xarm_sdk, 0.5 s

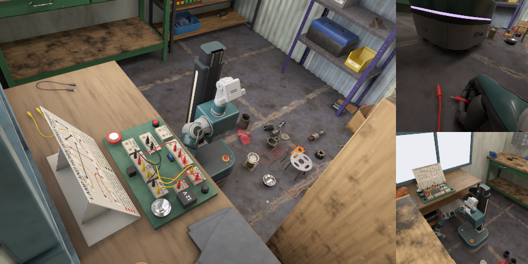R 327 -306 -4, -44 -17 -88, -36 93 0, 0, tips 18 35 105, 19 56 107, 6 44 70, -10 40 62, -21 39 56. Base. Camera 867 -892 1791, -49 46 -74, 56 81 14
arm.set_servo_cartesian([326.6, -306.4, -4.2, -180.0, -27.8, -158.8])
arm.set_gripper_position(2)
arm.move_thumb(17.8, 34.7, 105.4)
arm.move_index(18.7, 56.0, 106.9)
arm.move_middle(6.4, 43.8, 69.9)
arm.move_ring(-10.0, 40.2, 62.2)
arm.move_little(-20.6, 39.3, 55.6)
base.move(0.0, 0.0, 0.0)

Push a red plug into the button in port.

arm.set_servo_cartesian([326.0, -307.1, -5.0, -180.0, -27.8, -158.8])
arm.set_gripper_position(0)
arm.move_thumb(18.3, 42.5, 102.0)
arm.move_index(19.9, 48.2, 103.2)
arm.move_middle(6.5, 44.4, 63.1)
arm.move_ring(-9.9, 41.1, 57.0)
arm.move_little(-21.0, 40.3, 52.0)
base.move(-0.1, -0.1, 0.0)
